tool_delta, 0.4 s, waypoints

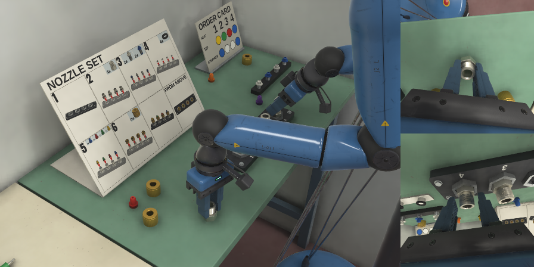R 221 760 1097, -47 82 32, -56 0 -83, 40. L 26 781 726, 0 100 0, -76 0 -65, 25. Base. Camera 812, 0 62 79, 100 -1 0

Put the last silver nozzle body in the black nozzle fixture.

R459489460500507500500 L488474435500500497492 B500500500
